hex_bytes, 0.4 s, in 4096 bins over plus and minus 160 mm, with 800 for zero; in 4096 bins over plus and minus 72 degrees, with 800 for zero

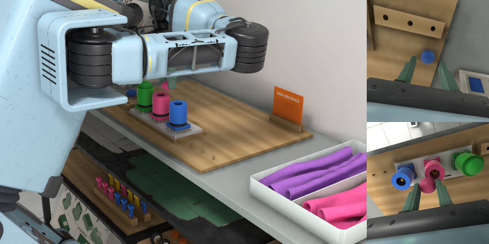R -42 471 1428, 0 100 0, -57 0 83, 32. L -167 548 1679, 0 100 0, -56 0 83, 47. Base. Camera 612, 0 38 92, 100 0 0

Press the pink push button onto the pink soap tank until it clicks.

8708CD89C800800800C6880380F844800800800926800800800
